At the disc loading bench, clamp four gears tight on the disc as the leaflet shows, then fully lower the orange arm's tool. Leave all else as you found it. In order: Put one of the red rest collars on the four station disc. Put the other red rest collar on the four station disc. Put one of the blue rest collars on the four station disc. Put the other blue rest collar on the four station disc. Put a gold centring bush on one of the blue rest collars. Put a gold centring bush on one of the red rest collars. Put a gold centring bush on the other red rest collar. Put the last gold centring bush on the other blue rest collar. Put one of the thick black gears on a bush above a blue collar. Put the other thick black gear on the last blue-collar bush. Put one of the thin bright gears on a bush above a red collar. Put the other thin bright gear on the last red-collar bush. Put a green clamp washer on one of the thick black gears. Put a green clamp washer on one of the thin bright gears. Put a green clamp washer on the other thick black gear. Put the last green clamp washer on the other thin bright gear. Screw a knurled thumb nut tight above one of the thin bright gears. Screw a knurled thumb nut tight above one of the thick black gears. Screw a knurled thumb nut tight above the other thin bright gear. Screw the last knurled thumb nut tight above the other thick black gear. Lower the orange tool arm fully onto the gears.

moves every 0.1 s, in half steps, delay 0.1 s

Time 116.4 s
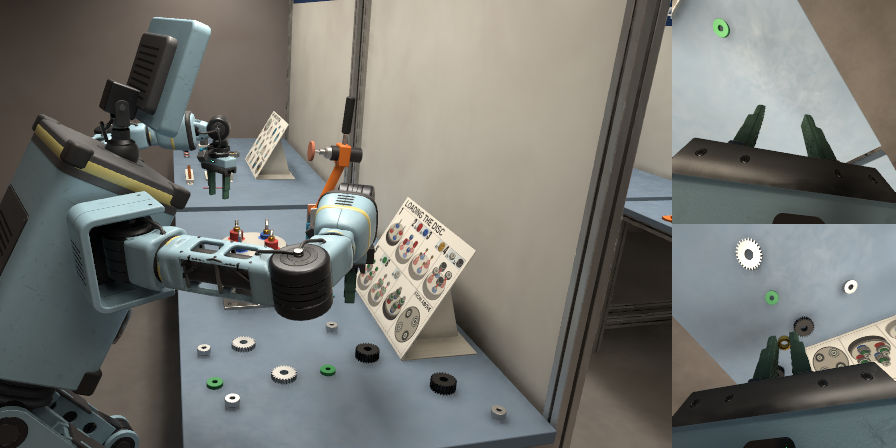C519 R510637537500600500494500600017e489595464 L412634701500600500421500561052e338591684

R438472562500492500500
R439472564500492502500
R439472566500492502500e513476563
R437472566500492500500
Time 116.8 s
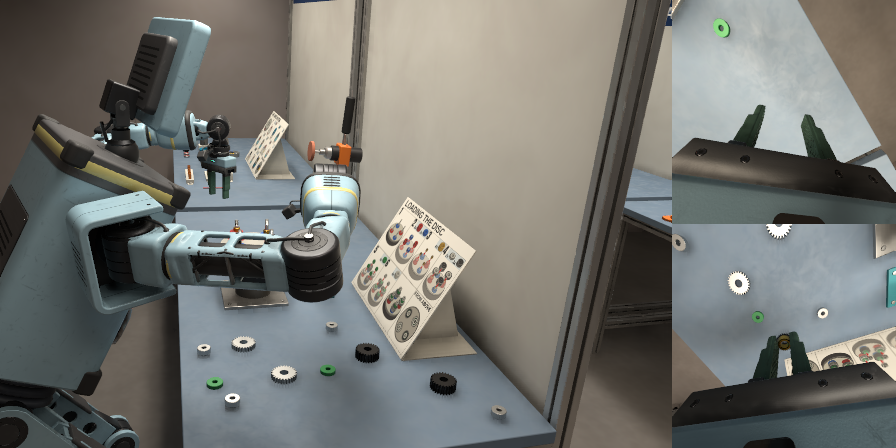C519 R497631551500600500488500599017e493593476 L412634701500600500421500561052e338591684

R435472566500492500500
R433478565500492500500
R433476567502492500500
R433480567500492500500e498478579
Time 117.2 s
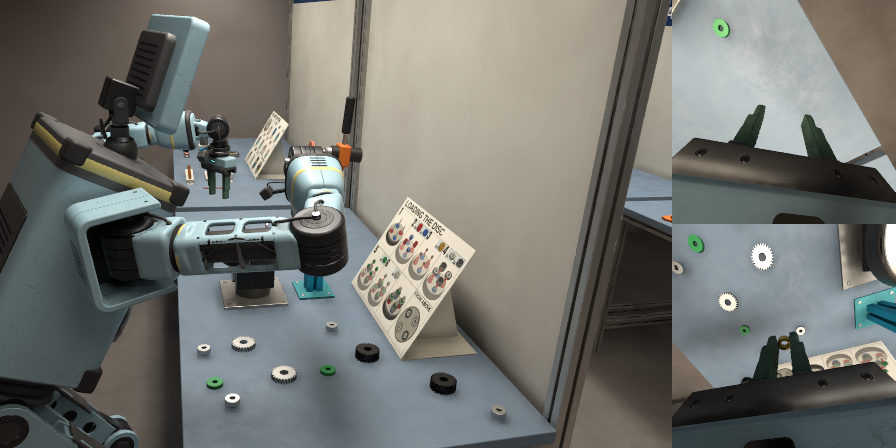C519 R483625565500600499482501598017e495588491 L412634701500600500421500561052e337590684

R433482567500492502500
R432486567500492502500
R432490567500492500500
R432492567500494500500e477480579
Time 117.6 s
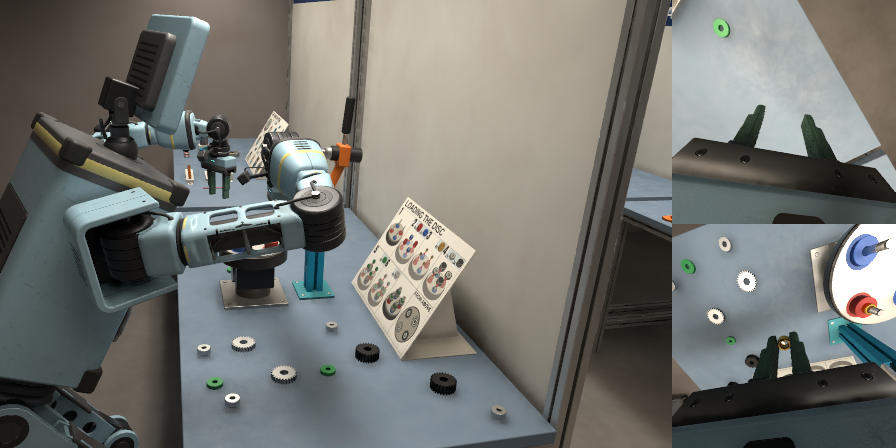C519 R468621580500600499476500597017e493584509 L412634701500600500421500561052e337590684

R432494567502496500500
R432498567
R432502567
R440506559
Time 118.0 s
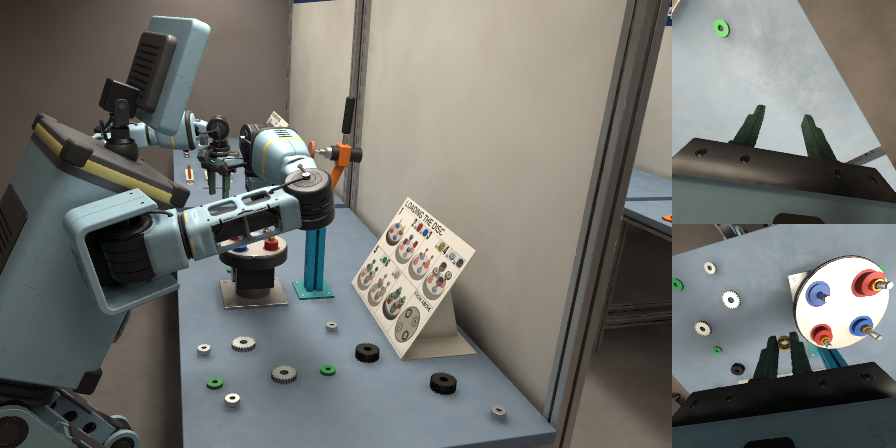C519 R454620595500600500473501596017e488580527 L412634701500600500421500561052e338590684

R454504548
R467504534
R477504524
R489502513
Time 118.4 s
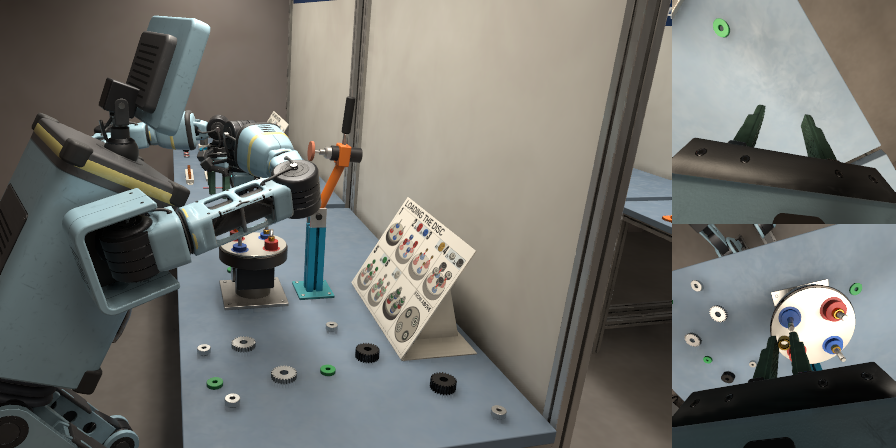C519 R443621606500600500473500596017e481579540 L412634701500600500421500561052e338590684

hold
R500500500
hold
R500502500
R502504500
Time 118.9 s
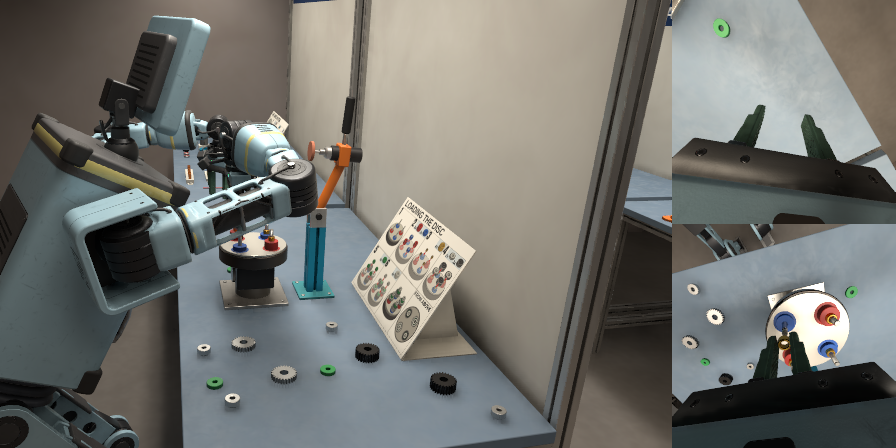C519 R442621607500600500473500596017e480580542 L412634701500600500421500561052e338590684

R502508500
R502510500
R502510500
R502510500
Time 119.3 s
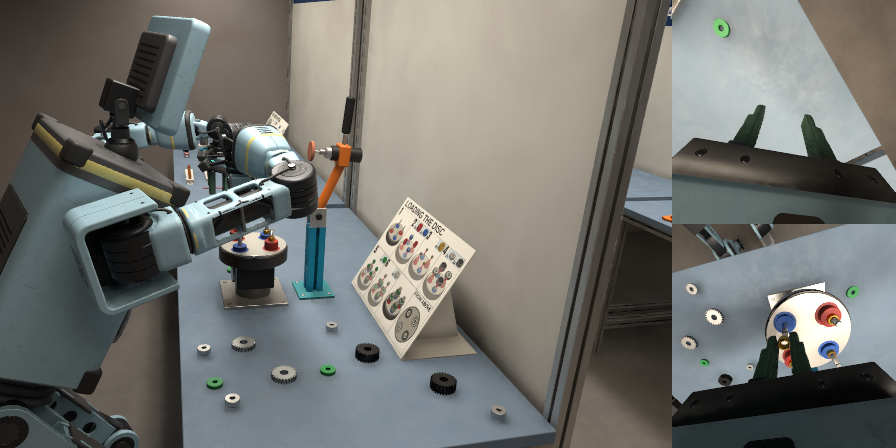C519 R442623607500600500473500596017e480580542 L412634701500600500421500561052e338590684

R500510500
R500510500
R500510500
R500510500
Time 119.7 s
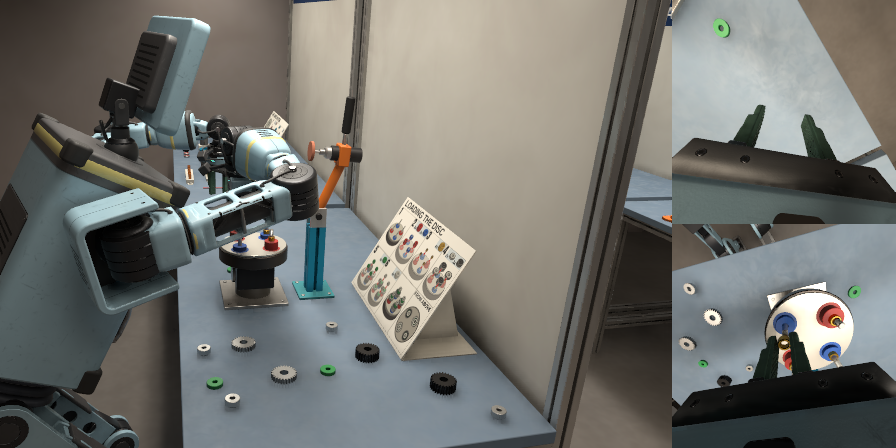C519 R442625607500600500473500596017e481582542 L412634701500600500421500561052e338590684

R500508500
R502508500
R502506500
R500504498
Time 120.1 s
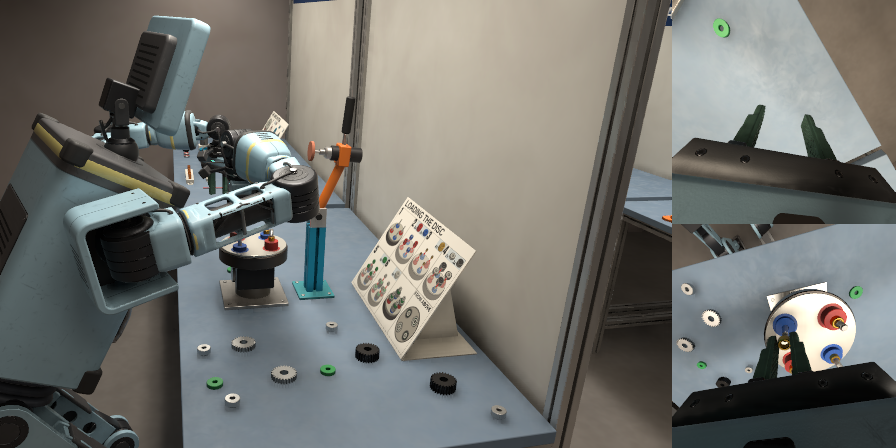C519 R442627607500600500473500596017e481583541 L412634701500600500421500561052e337590684

R500504498
R500506500
R500506500
R500512500
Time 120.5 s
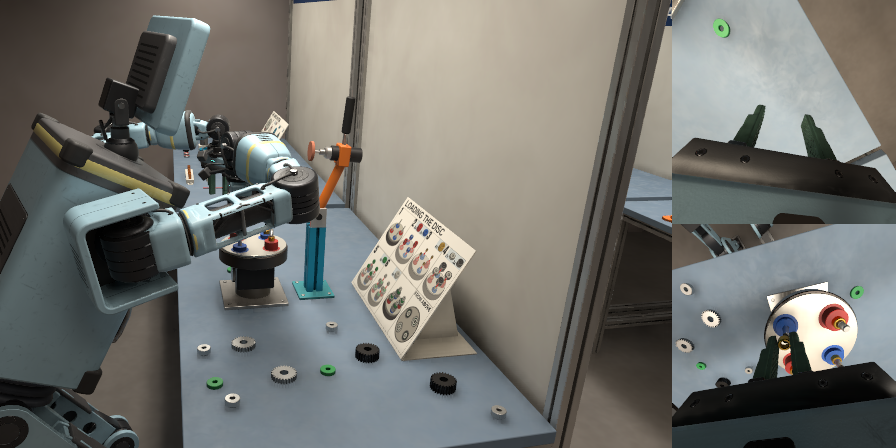C519 R442627607500600500473500596017e481583541 L412634701500600500421500561052e337590684

R500516500
R500520500
R500498500500500500500
R500486498500500500500
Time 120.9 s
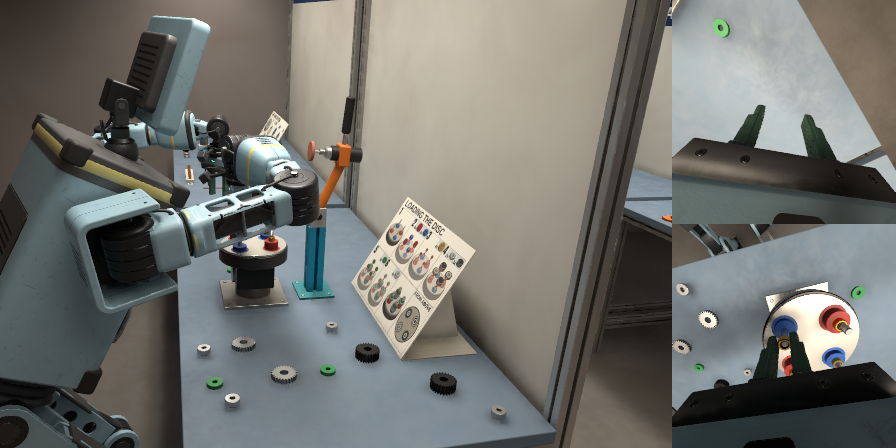C519 R442630607500600500473500596017e481584541 L412634701500600500421500561052e337590684

hold
hold
hold
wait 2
R500502500498500500500
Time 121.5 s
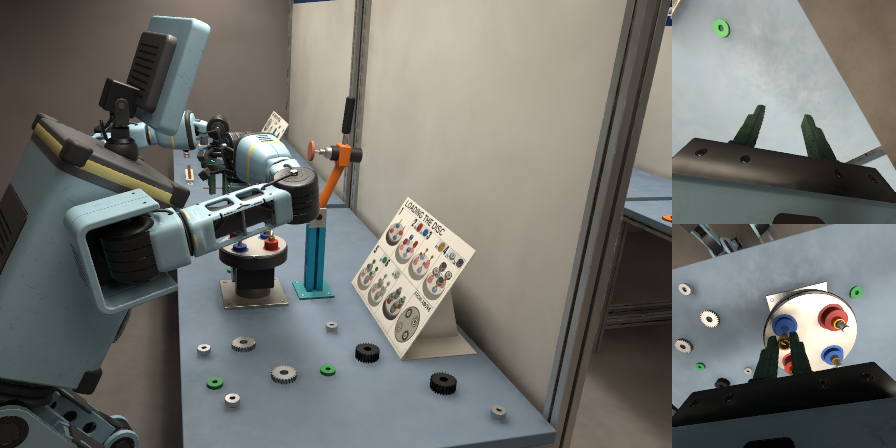C519 R442628607500600501473500596017e481583541 L412634701500600500421500561052e338590684

hold
R500502502
R500504502
R500506502
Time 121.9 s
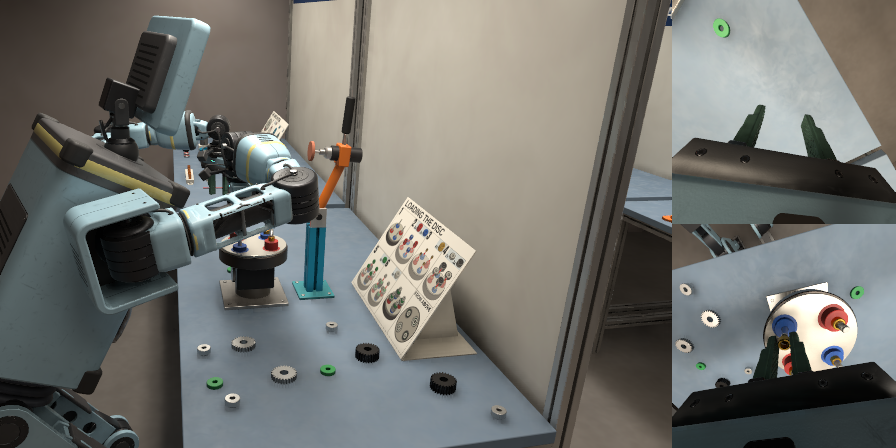C519 R442628607500600500473500596017e481583542 L412634701500600500421500561052e338590684

R500506500
R500506498
R500508498
R500510500
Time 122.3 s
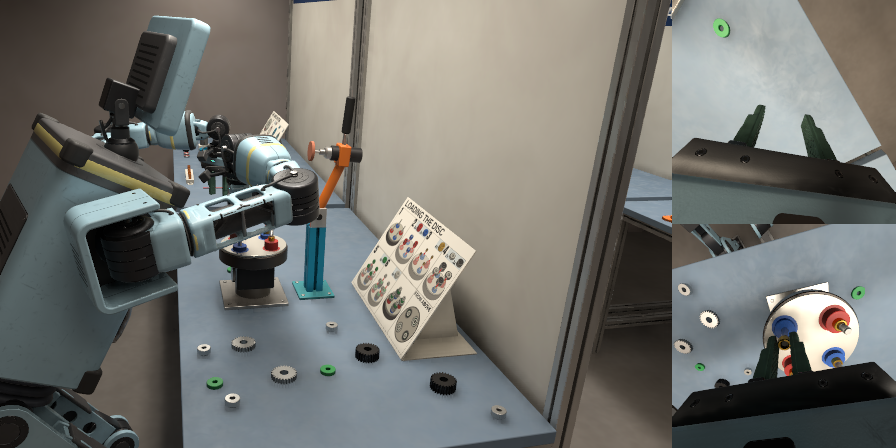C519 R442629607500600500473500596017e481584542 L412634701500600500421500561052e338590684

R500512500
R500512500
R500512500
R500510500
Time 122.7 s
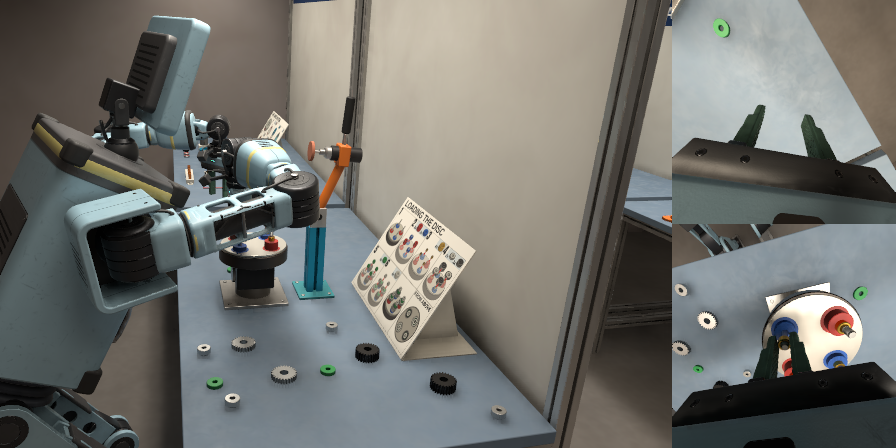C519 R442632607500600500473500596017e481586542 L412634701500600500421500561052e338590684

R500510500
R500510500
R500512500
R502512500
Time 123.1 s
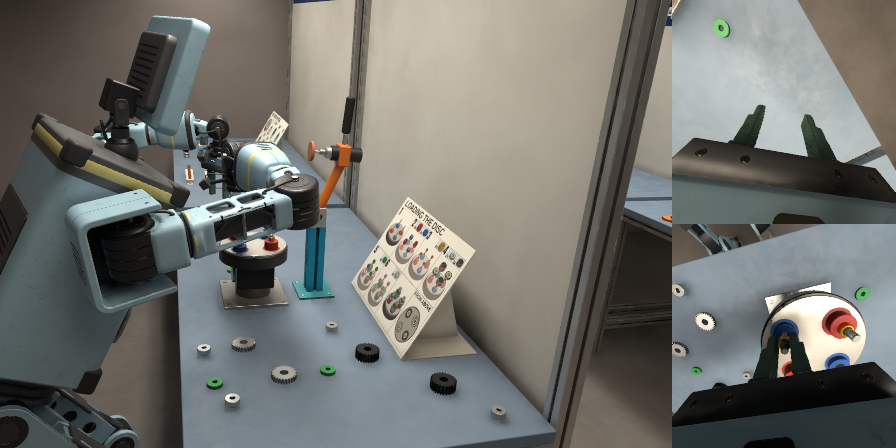C519 R442634607500600500473500596017e482587542 L412634701500600500421500561052e338590684

R502512500
R500510500
R500508500
R500506500
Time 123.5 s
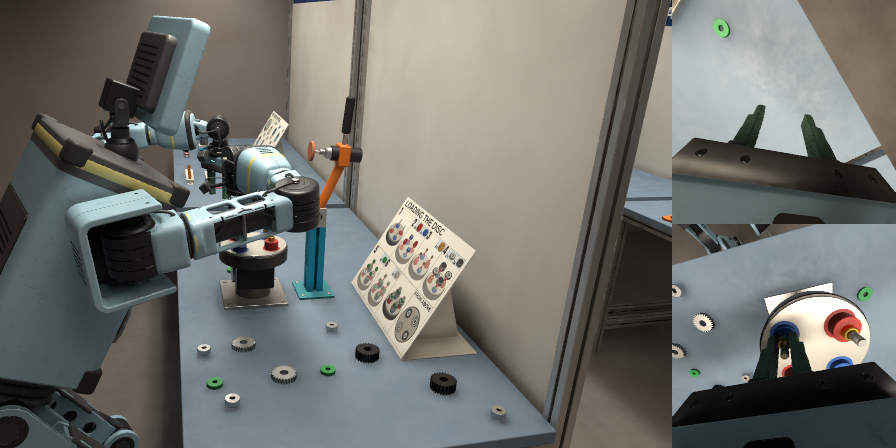C519 R442637607500600500473500596017e482588542 L412634701500600500421500561052e337590684

R500504500
R500504500
hold
R500502500
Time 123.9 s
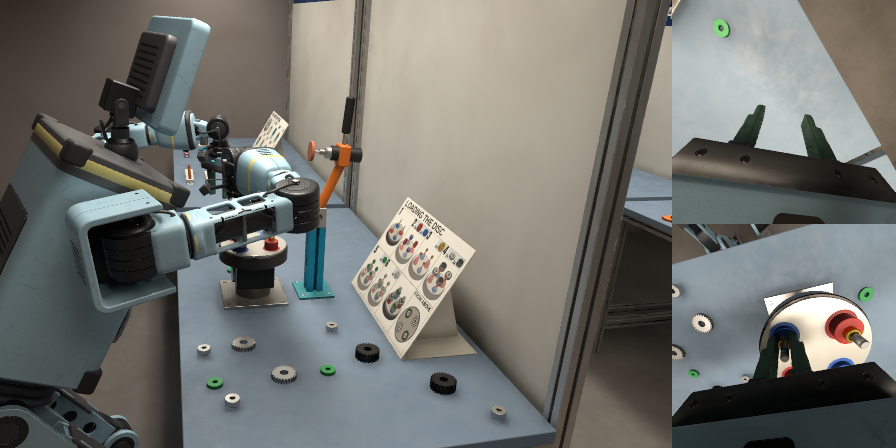C519 R442638607500600500473500596017e482589542 L412634701500600500421500561052e338590684

R500502500
R500504500
hold
hold
R500500500
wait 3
R500500500500500500516
hold
hold
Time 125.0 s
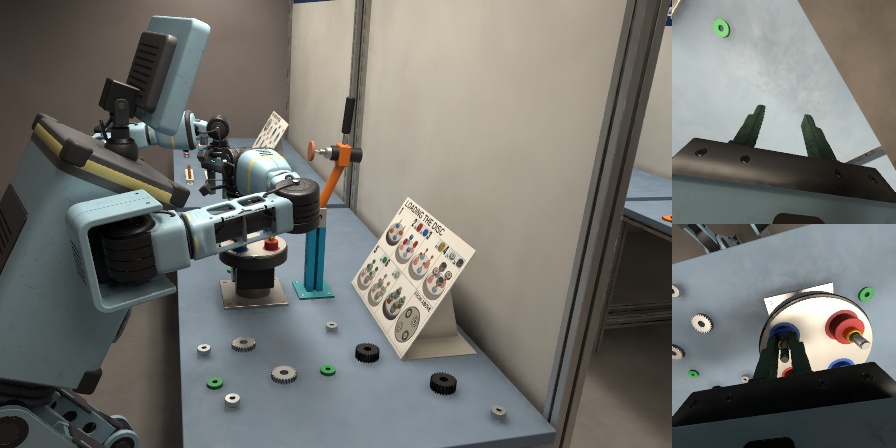C519 R442638607500600500473500596022e482589542 L412634701500600500421500561052e338590684

hold
R500496500
R500484500
R502466500
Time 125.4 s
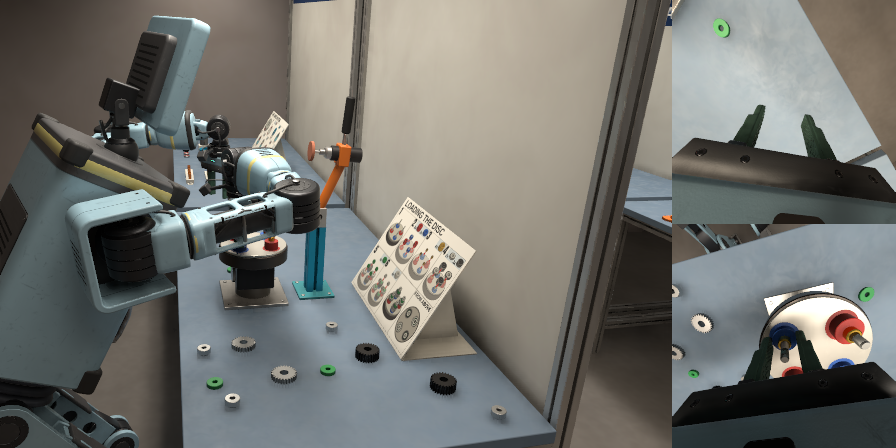C519 R442638607500600500473500596033e482589542 L412634701500600500421500561052e338590684

R505446495
R515436486
R538444471
R559464455
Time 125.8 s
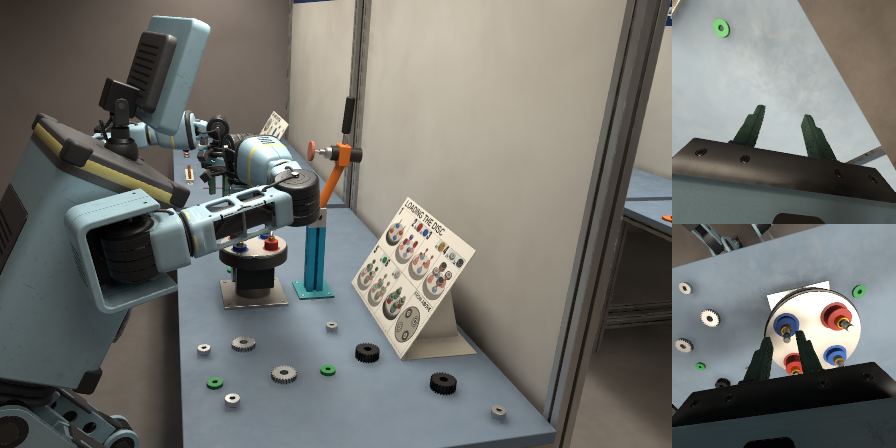C519 R444627606500600500473500596033e482584540 L412634701500600500421500561052e338590684

R574484446
R577500445
R577510445500502500500
R578512447500506500500
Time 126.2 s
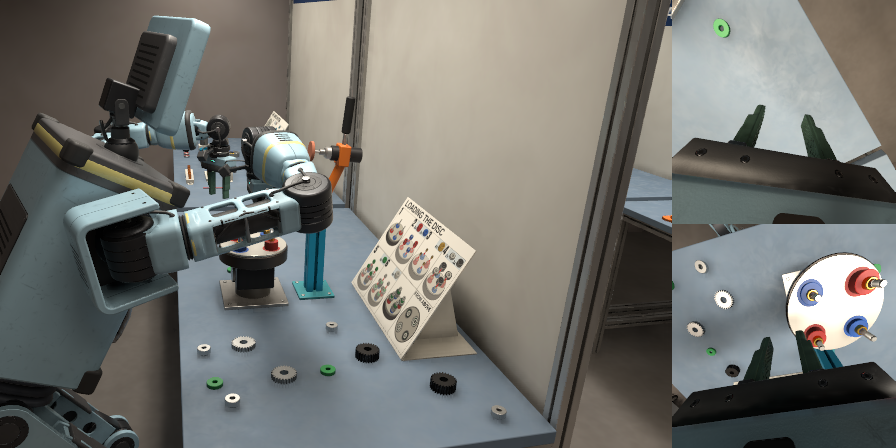C519 R458623595500600500473500596033e489583526 L412634701500600500421500561052e338590684

R578512447500508500500e522508427
R578512447498506500507
R577516445498506499500
R577520445500508498506
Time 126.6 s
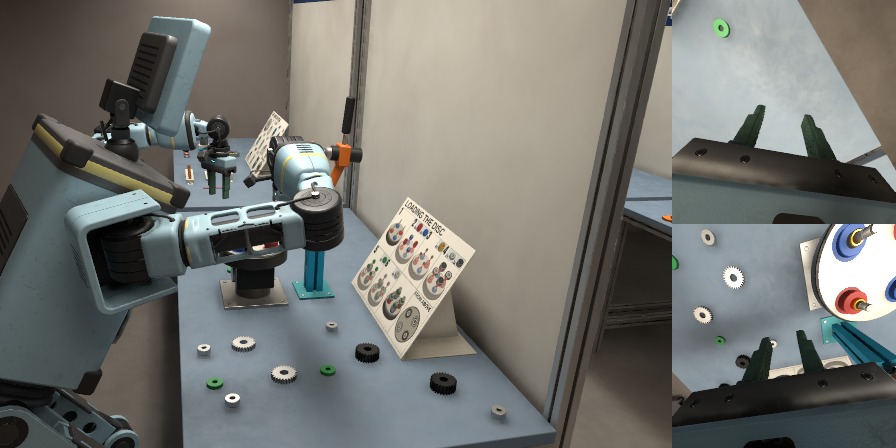C519 R475625584500600500477500597040e494586510 L412634701500600500421500561052e338591684

R577522445500508500500
R577522445500508500506
R576522445500508500500
R576520447500508500506e498508447
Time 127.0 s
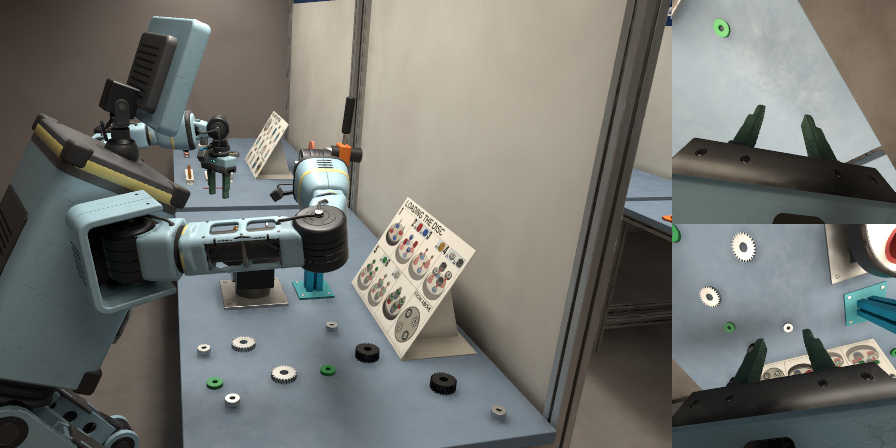C519 R492630571500600500483500599052e495591496 L412634701500600500421500561052e338591684

R576520447500506500500
R578522447500506498506
R576524445498508499500
R576516447500508498506
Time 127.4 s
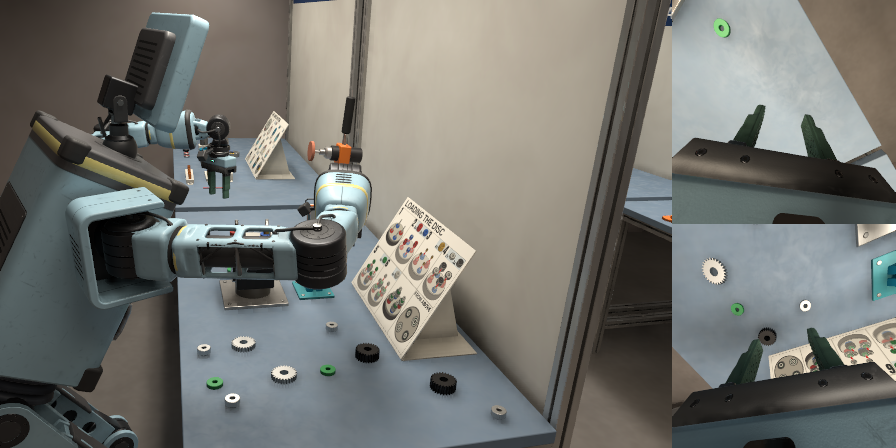C519 R508635560500600500488500599064e495593485 L412634701500600500421500561052e337589684

R576518445500508500500
R575520443500508500505
R575520443500506500500
R576520445500506498500
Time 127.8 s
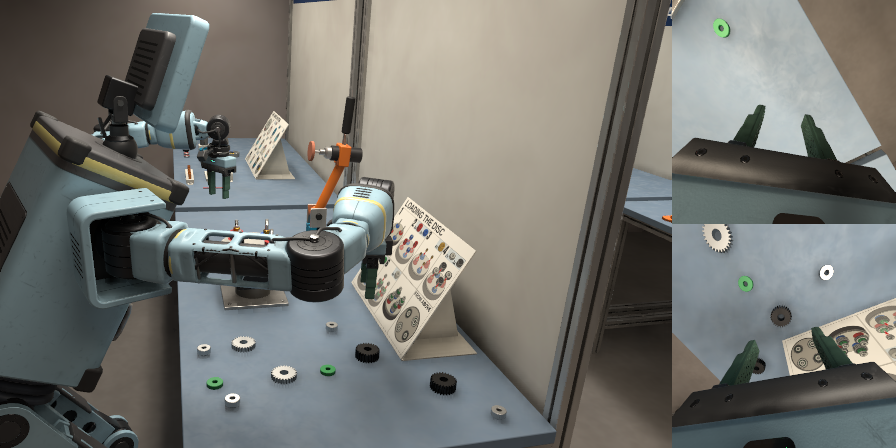C519 R524638548500600500494500600075e494596478 L412634701500600500421500561052e337589684

R577518445500508498500
R577518445500508500500
R579518444500508500500
R578520447500506498500
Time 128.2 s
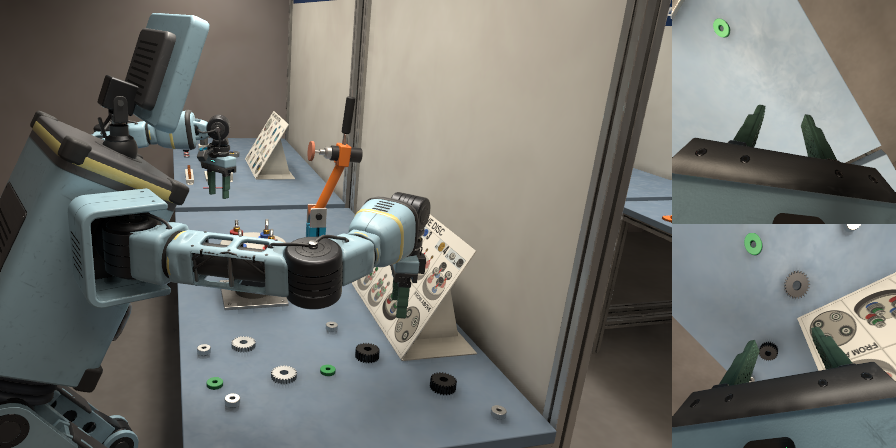C519 R541643535499600500499500600075e493597476 L412634701500600500421500561052e337589684

R576522447500504498500
R573528450500504498500
R561548461
R547564473
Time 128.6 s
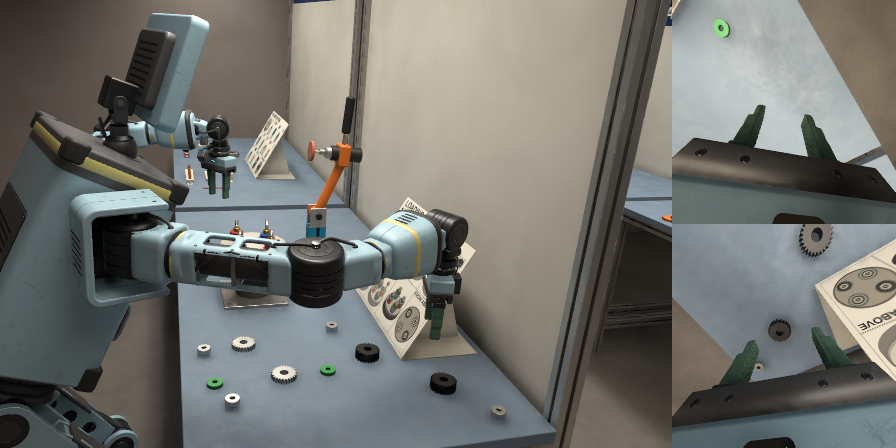C519 R557648523500600500503500600075e494599480 L412634701500600500421500561052e337589684

R527568485
R511562495
R504548499
R500532500
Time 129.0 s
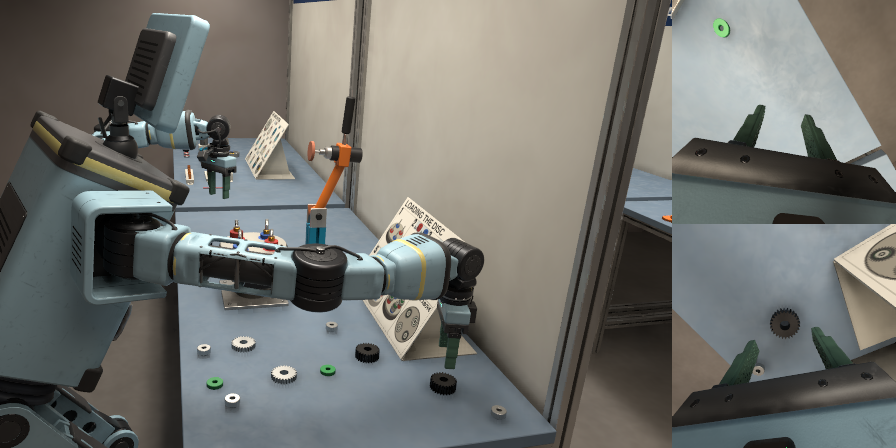C519 R564661519500600500503500600075e495604485 L412634701500600500421500561052e337589684

R498516500
hold
hold
R500506500500500500503
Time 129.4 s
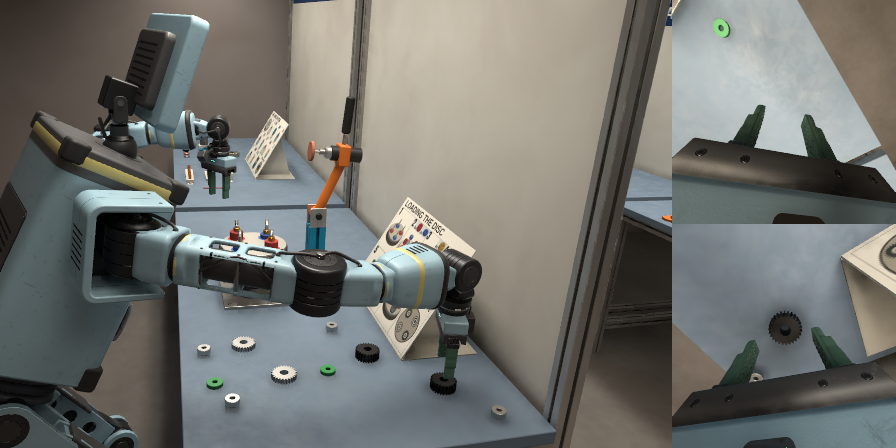C519 R564666519500600500503500600075e495606485 L412634701500600500421500561052e337589684

R500514500500500500497
R498522500
R497526503
R499532502
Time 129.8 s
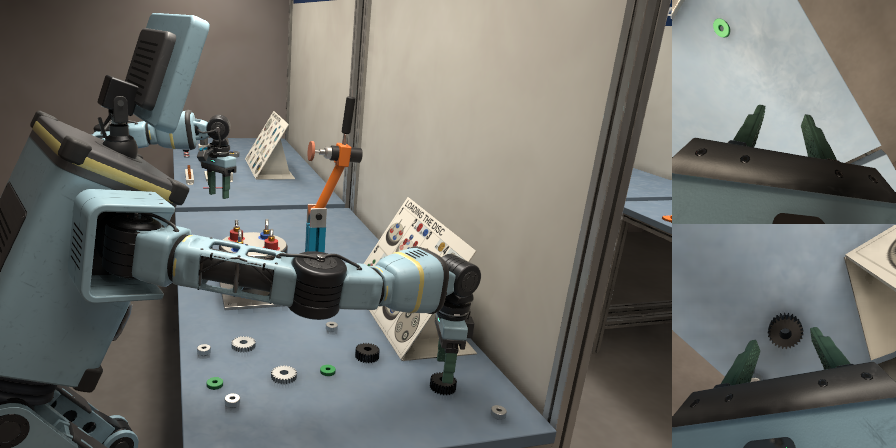C519 R564669519500600500503500600072e494607486 L412634701500600500421500561052e337589684

R500536502500500500496
R500530500
R498524500
R500520500
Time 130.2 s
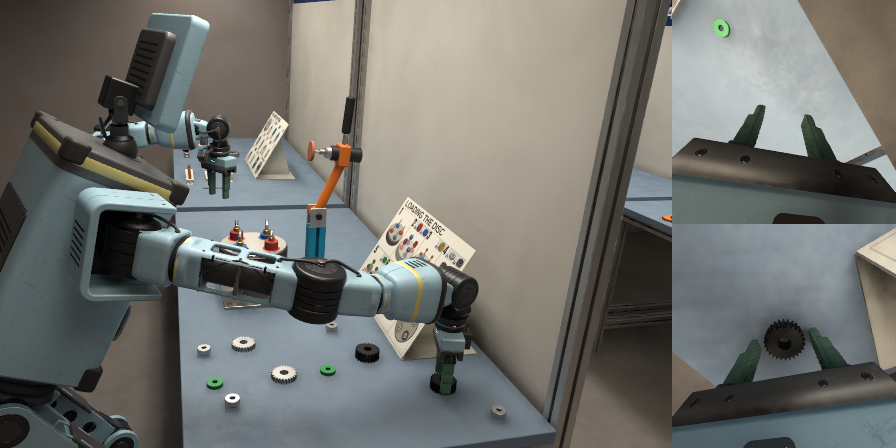C519 R564676519500600500503500600068e494610487 L412634701500600500421500561052e337589684

R500514500
hold
hold
R500500500
R500500500500500500493
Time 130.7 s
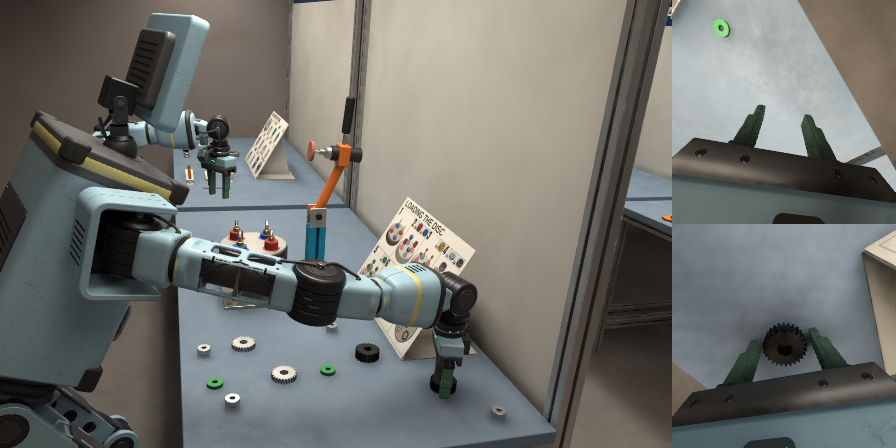C519 R563678519500600500503500600068e494612487 L412634701500600500421500561052e337589684

hold
hold
hold
R500500500500500500460
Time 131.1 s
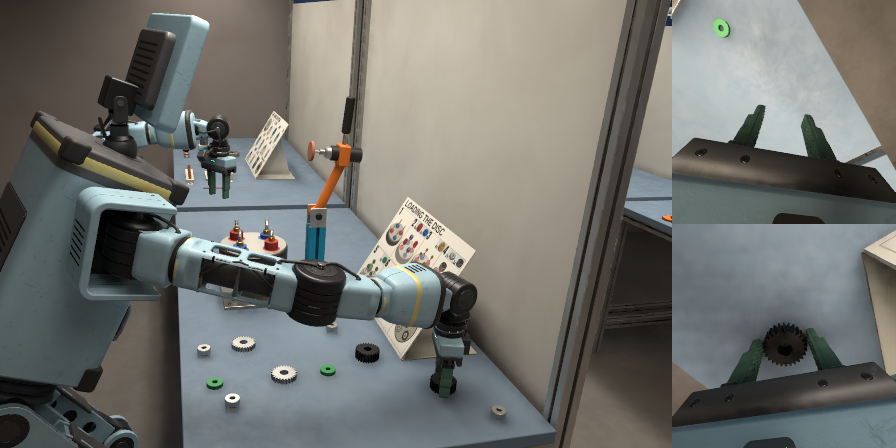C519 R563678519500600500503500600061e494612487 L412634701500600500421500561052e337589684

R500500500500500500460
R500500500500500500490
R500500500500500500490
R500500500500500500490
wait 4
R500486500
R498466500
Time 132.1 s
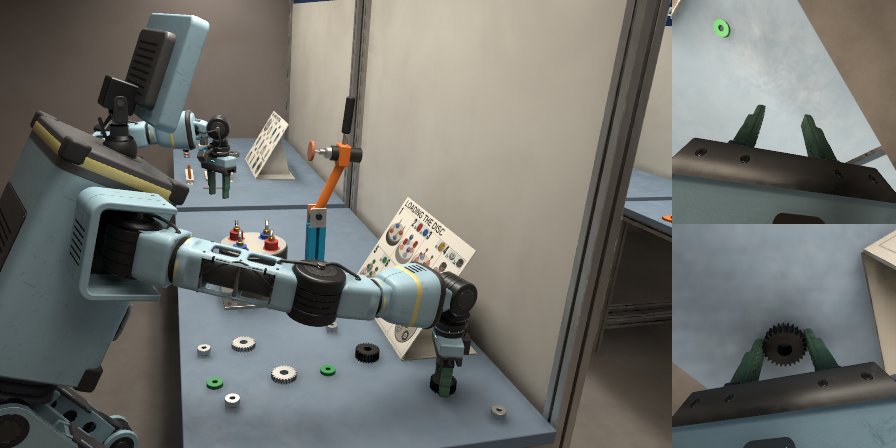C519 R563678519500600500503500600055e494612487 L412634701500600500421500561052e337589684

R496442501
R492426502
R484418510
R472416519
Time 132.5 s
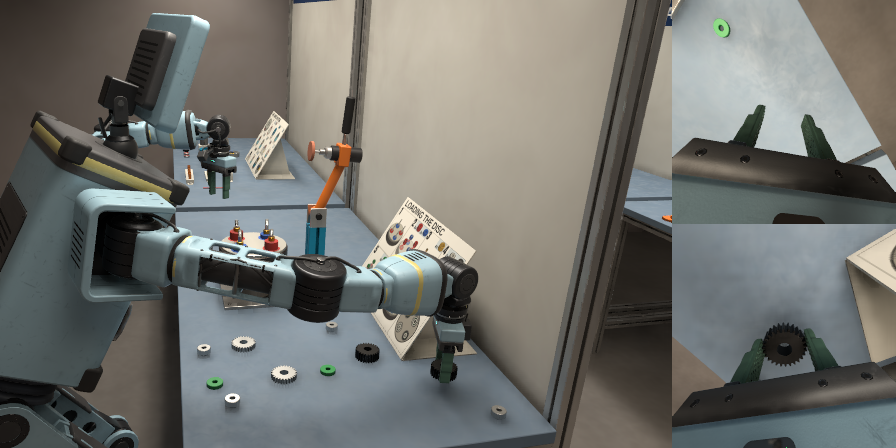C519 R563668520500600500503500600055e494607484 L412634701500600500421500561052e337589684

R454422531500498502500
R441434538500494502500
R432448545500494500500
R427458546500494500500
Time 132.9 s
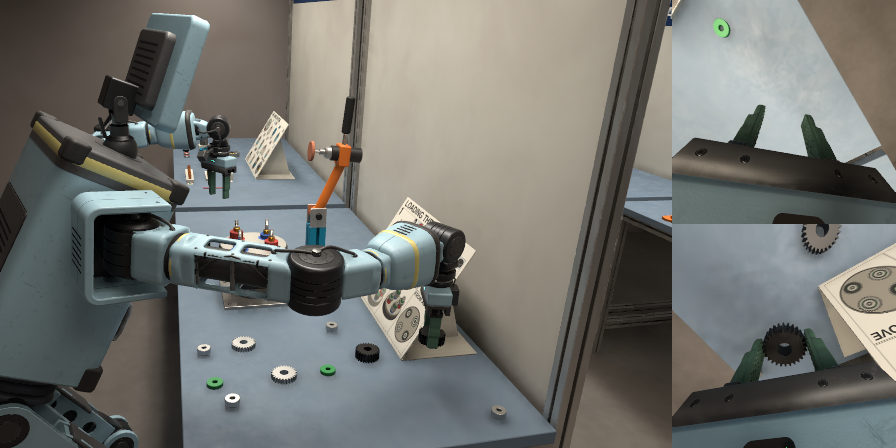C519 R554652526500600500501500600055e493601478 L412634701500600500421500561052e337589684

R425464548500494502500
R424466553500494502500
R424470555500494502500
R424472555500494502500
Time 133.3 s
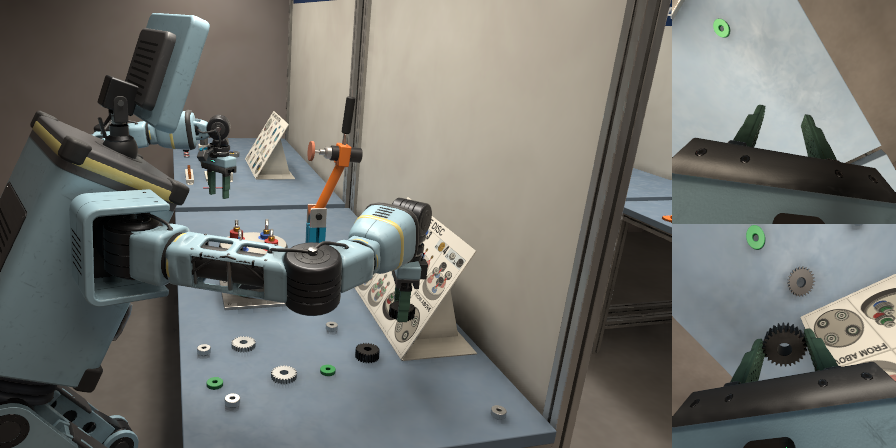C519 R538644536500600500497500600055e493599475 L412634701500600500421500561052e337589684

R424474551500494500500e503486512
R424476551500494500500
R424476551500494502500
R423476549500492502500
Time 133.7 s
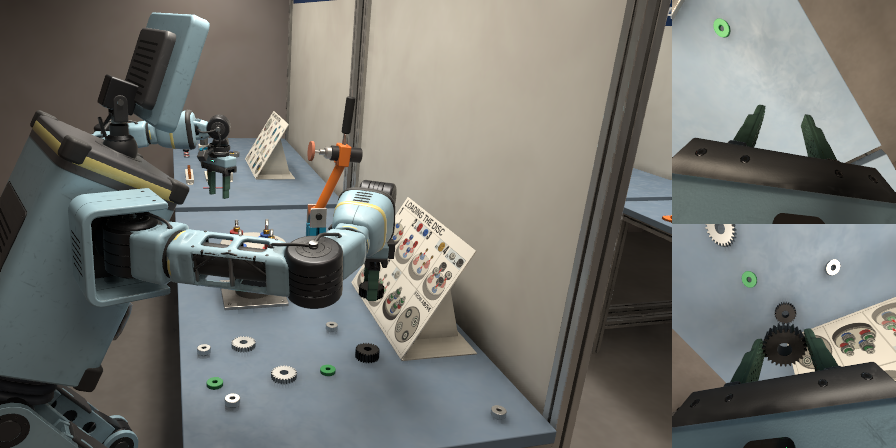C519 R522638547501600500493500600055e493597477 L412634701500600500421500561052e337589684

R423472549500492500500
R424470551500494500500
R424470553500494502500
R424472553500494502500e505480546
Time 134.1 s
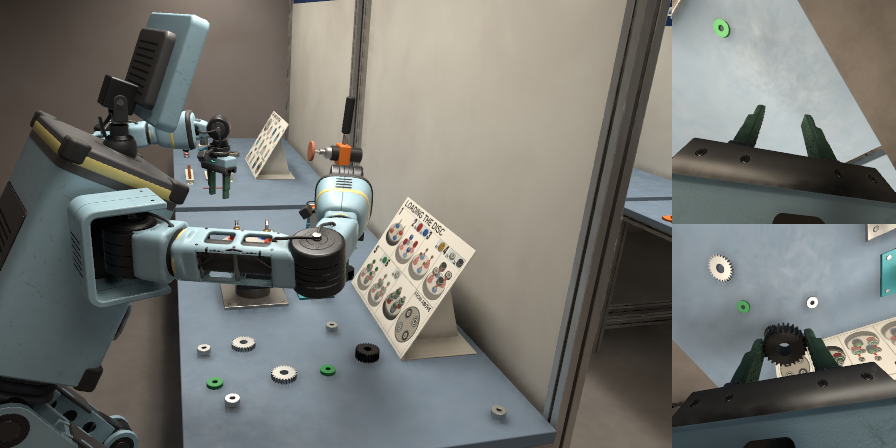C519 R505633558500600500488500599055e495595484 L412634701500600500421500561052e337589684

R424474551500494500500e501466549
R426472550500494500500e499460548
R428470554502494500500
R431476555500494500500
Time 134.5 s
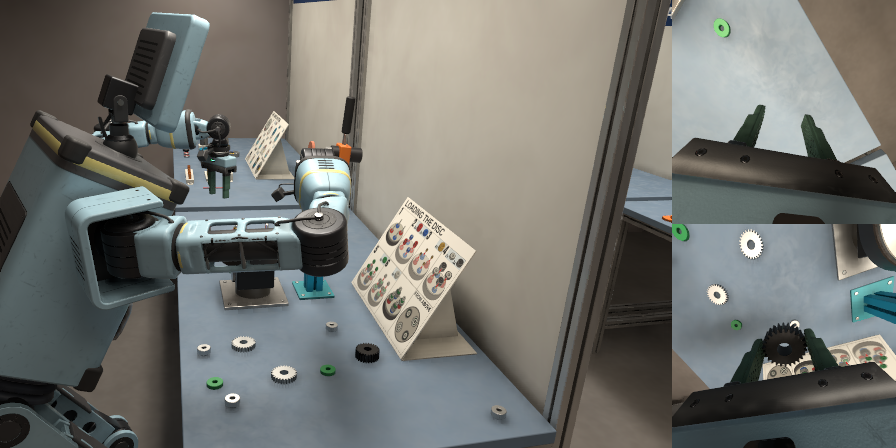C519 R489627570500600500483500599055e495589495 L412634701500600500421500561052e337589684

R436474560500494500500
R441480565500494502500e487478575
R445484572500494502500
R451488579502494500500
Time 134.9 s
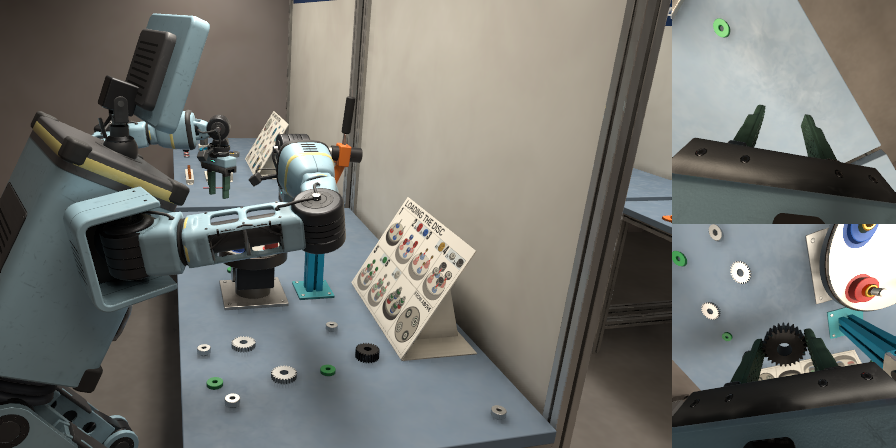C519 R475622583500600500479500598055e493585510 L412634701500600500421500561052e337589684

R458496586502494500500
R468498590500494500500
R471502589500496500500
R471504589
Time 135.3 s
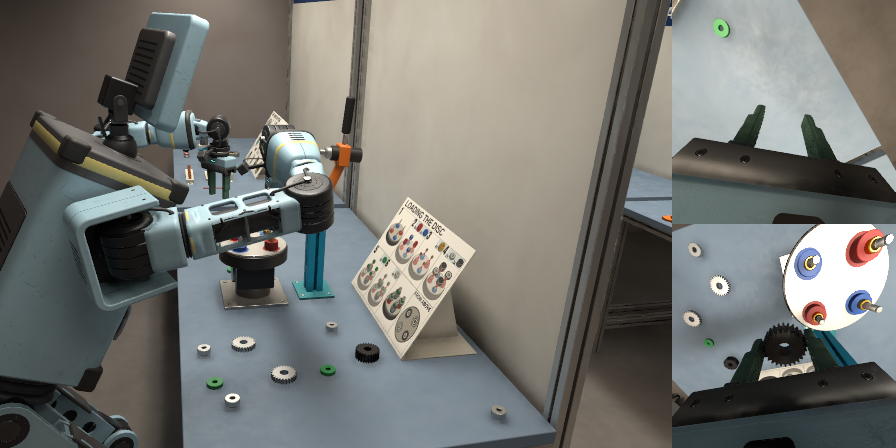C519 R466621601499600499474500597055e488582529 L412634701500600500421500561052e337589684

R473504588502498500500
R473504588
R476502580
R481500568
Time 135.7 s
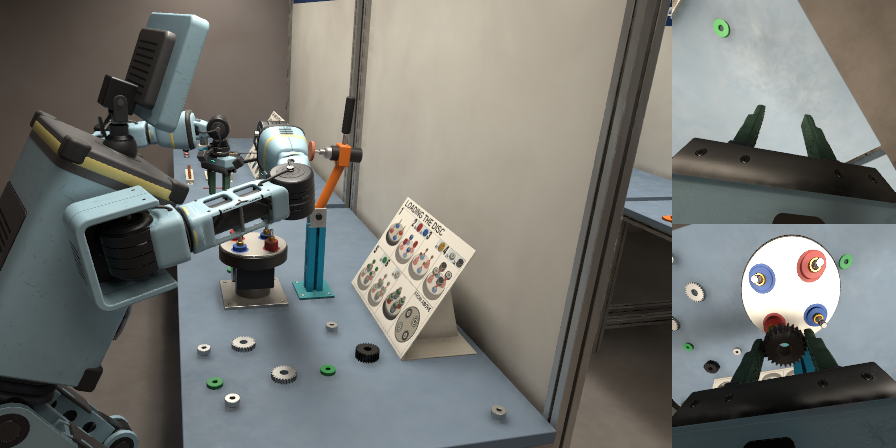C519 R460622620499600500473500596055e477582547 L412634701500600500421500561052e337589684

R487500550
R493500532
R498498517
hold
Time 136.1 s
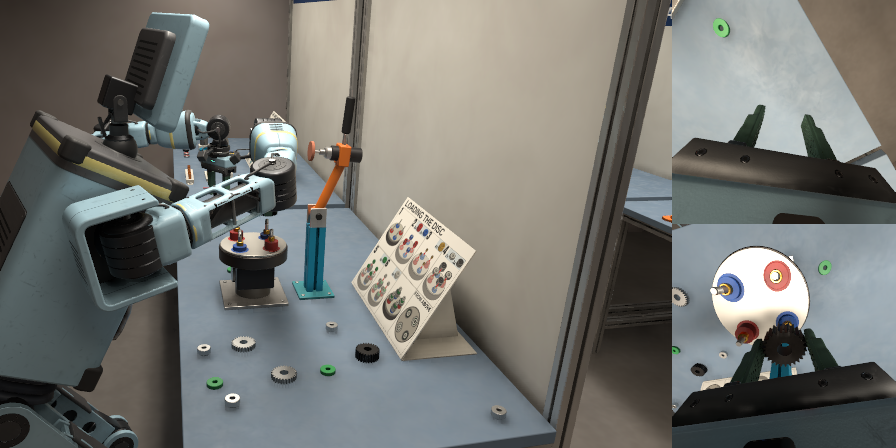C519 R457623632499600500473500596055e468582557 L412634701500600500421500561052e337589684

hold
hold
R500502500
R500508500
